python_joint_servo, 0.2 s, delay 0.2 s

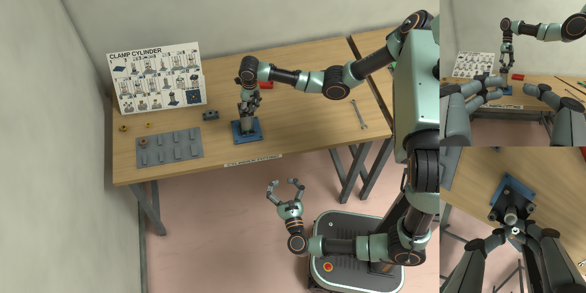R joints 34 0 67 0 -101 124, 593 -237 1040, 0 0 -100, -56 -83 0, 2, tips 0 -9 146, 12 9 146, -12 10 147. L joints -11 11 84 114 -73 -20, 422 95 1080, 37 -92 11, -93 -37 0, 29, tips 0 24 129, 12 -23 131, -12 -23 131. Torso joints 943. Base. Camera 395 754 2317, 19 -52 -84, -97 -21 -9
right.servo_j([0.596, 0.001, 1.170, 0.004, -1.766, 2.159])
right.gripper.move(0.002)
right.move_thumb(0.000, -0.009, 0.146)
right.move_index(0.012, 0.009, 0.146)
right.move_middle(-0.012, 0.010, 0.147)
left.servo_j([-0.188, 0.190, 1.459, 1.982, -1.266, -0.351])
left.gripper.move(0.029)
left.move_thumb(0.000, 0.024, 0.129)
left.move_index(0.012, -0.023, 0.131)
left.move_middle(-0.012, -0.023, 0.131)
torso.move(0.943)
base.move(0.000, 0.000, 0.000)

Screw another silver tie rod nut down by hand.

right.servo_j([0.595, 0.004, 1.175, 0.007, -1.770, 2.825])
right.gripper.move(0.000)
right.move_thumb(0.000, -0.002, 0.142)
right.move_index(0.012, 0.003, 0.145)
right.move_middle(-0.012, 0.005, 0.145)
left.servo_j([-0.190, 0.191, 1.461, 1.983, -1.266, -0.352])
left.move_index(0.012, -0.022, 0.131)
left.move_middle(-0.012, -0.023, 0.130)
